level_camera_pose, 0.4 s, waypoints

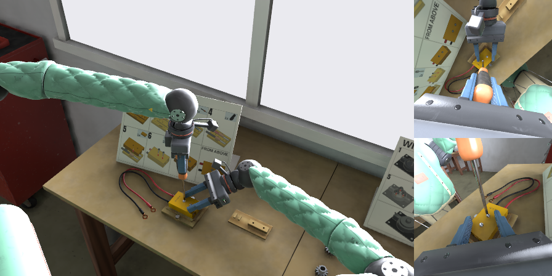R -44 945 791, -89 40 -20, -22 0 98, 50. L -61 788 798, -1 100 0, -5 0 -100, 29. Base. Camera 1858, 1 65 76, 100 -1 0
R489736448411540480478500598050 L485697450499600500495500400029 B500500500

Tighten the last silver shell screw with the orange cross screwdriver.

R489737448411541480478500598050 L485697450499600500581500442020
